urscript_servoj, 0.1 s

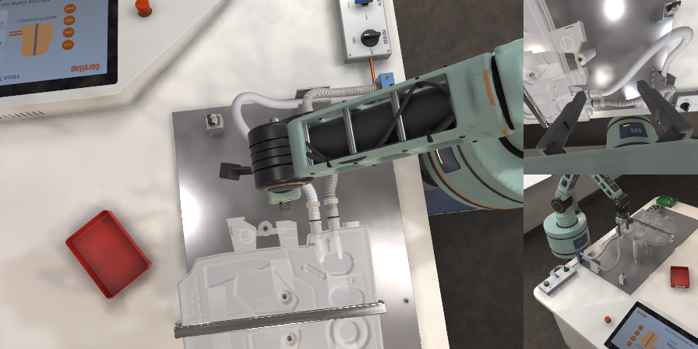R joints -15 26 -10 102 7 53 -3, 551 74 278, -2 2 -100, 8 -100 -2, 80. Torso joints 255. Camera 585 158 1056, -1 -13 -99, -99 12 -1
servoj([-0.2683, 0.4563, -0.1776, 1.7877, 0.1268, 0.9281, -0.0470])
rq_move(0)
set_torso([0.255])

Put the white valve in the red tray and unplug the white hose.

servoj([-0.1888, 0.5024, -0.0860, 1.7383, 0.1577, 1.0109, -0.3098])
